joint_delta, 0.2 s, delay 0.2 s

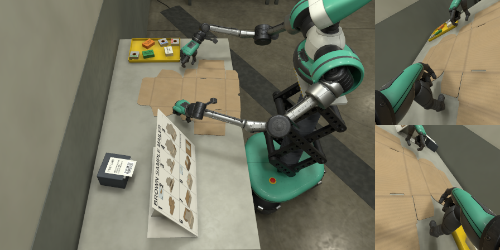R joints 39 28 -13 72 65 -67 -47, 617 -238 28, 14 15 -98, 67 71 21, 33, tips 16 13 116, 16 78 112, 6 44 74, -10 40 66, -22 39 59. L joints 55 28 -44 62 81 -54 -45, 643 128 28, 12 -17 -98, -57 79 -21, 30, tips 15 -15 114, 15 -77 112, 6 -44 72, -10 -40 64, -21 -39 58. Torso joints 291. Base. Camera 618 1160 1208, 0 -63 -77, -100 0 0

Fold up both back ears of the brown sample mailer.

R490487495480497523481502t500500496i500504500m500500501r500501501l500500500 L489483498477497518481506t500503497i499496500m500500502r500500502l500500502 B500500500
